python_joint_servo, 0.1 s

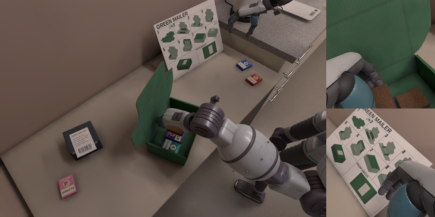R joints 71 69 -85 133 30 -60 67, 530 -220 977, 7 1 -100, 98 20 7, 67, tips 21 14 153, 30 102 155, 5 102 155. L joints 1 19 23 122 33 -81 8, 500 421 888, 4 -21 -98, -98 -21 1, 68, tips 22 -15 153, 30 -99 155, 6 -107 154. Torso joints 554. Base. Camera 284 819 1628, 34 -48 -81, -81 -59 0
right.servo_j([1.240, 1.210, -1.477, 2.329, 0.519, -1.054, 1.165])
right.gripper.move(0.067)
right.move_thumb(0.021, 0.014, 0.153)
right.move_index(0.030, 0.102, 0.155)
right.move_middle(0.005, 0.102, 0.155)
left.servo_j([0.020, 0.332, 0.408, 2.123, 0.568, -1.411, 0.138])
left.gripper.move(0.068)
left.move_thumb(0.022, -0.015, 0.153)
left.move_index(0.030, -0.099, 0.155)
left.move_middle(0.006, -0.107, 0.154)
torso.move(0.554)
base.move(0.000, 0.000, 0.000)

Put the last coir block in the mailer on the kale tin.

right.move_middle(0.006, 0.102, 0.155)
left.servo_j([0.005, 0.315, 0.394, 2.080, 0.554, -1.350, 0.114])
left.gripper.move(0.053)
left.move_thumb(0.024, -0.031, 0.152)
left.move_index(0.030, -0.084, 0.153)
